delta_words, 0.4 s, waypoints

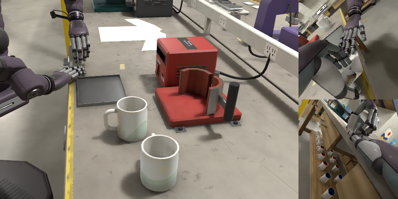R -303 554 966, 18 88 44, 25 -47 85, 32, tips 61 118 83, 27 159 110, 4 170 116, -18 162 111, -41 136 96. L -290 464 1139, 4 99 -13, -28 13 95, 60, tips 15 -5 139, 21 -79 140, 4 -80 141, -13 -81 136, -28 -83 121. Camera 1366, 1 50 87, 100 -3 0

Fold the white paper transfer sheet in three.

R left 1 down 5 near 1 tipnear 2 tipleft 1 close 15i499491509m500497502r500500500l500500500 L left 3 up 1 away 12 tipnear 2 ccw 2 tipright 1 open 1t500500500i500500500m500500500r500500500l500500500
